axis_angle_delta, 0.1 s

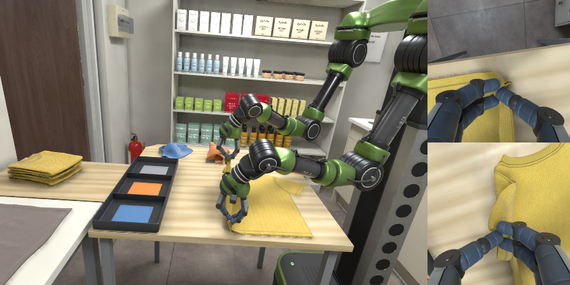R 594 -13 120, 0 0 -100, -98 18 0, 0, tips 0 -3 141, 12 6 144, -12 6 144. L 599 302 47, 0 -1 -100, 97 -25 0, 0, tips 0 6 143, 12 -7 144, -12 -6 144. Base. Camera 706 966 534, -5 -94 -34, -100 2 8

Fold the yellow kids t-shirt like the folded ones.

right position: -0.4 -0.3 -1.4; thumb: 0.0 1.4 -0.9; index: 0.0 -1.3 -0.7; middle: 0.0 -1.4 -0.7
left position: -0.3 -0.1 -0.4; thumb: 0.0 -1.8 -1.1; index: 0.0 1.4 -0.7; middle: 0.0 1.3 -0.7
base: 0.0 0.0 0.0
